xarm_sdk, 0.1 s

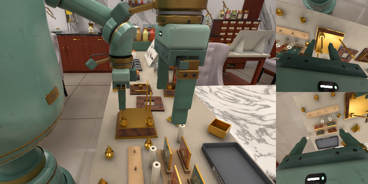R 399 -99 257, 0 0 -100, 0 100 0, 110. L 308 99 134, 0 0 -100, 0 100 0, 44. Base. Camera 325 -337 386, 7 89 -44, 100 -7 2
right.set_servo_cartesian([399.3, -99.1, 256.9, -180.0, -0.1, -180.0])
right.set_gripper_position(850)
left.set_servo_cartesian([307.8, 98.5, 133.6, -179.9, 0.2, -180.0])
left.set_gripper_position(341)
base.move(0.0, 0.0, 0.0)

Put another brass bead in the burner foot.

left.set_servo_cartesian([307.8, 99.4, 173.2, -179.8, -0.2, -180.0])
